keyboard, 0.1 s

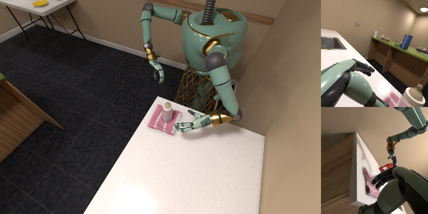R -14 637 644, -2 90 -44, 54 -36 -76, 50, tips 13 8 104, 18 71 105, 3 71 105. L 99 558 327, -66 51 55, 65 3 76, 81, tips 13 11 103, 17 -89 104, 3 -89 105. Camera 714, 0 82 57, 100 0 0

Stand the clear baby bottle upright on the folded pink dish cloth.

esc
